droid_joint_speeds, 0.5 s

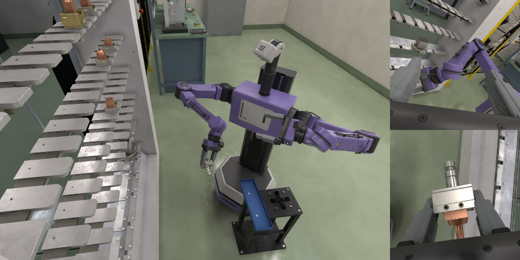R joints 107 40 77 121 44 85 -4, 508 -73 827, 53 9 -84, 78 -44 44, 52. L joints 136 71 72 105 14 -67 162, 445 150 1157, 7 -99 -14, -91 -13 39, 94. Torso joints 568. Camera 1131 328 1706, -59 -46 -66, -61 79 0

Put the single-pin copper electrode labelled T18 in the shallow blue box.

[-0.40, -0.51, 0.03, -0.21, -0.33, -0.18, 0.72, 0.56, 0.00, 0.00, 0.00, 0.00, 0.00, 0.00, 0.00, 0.00, 0.000]
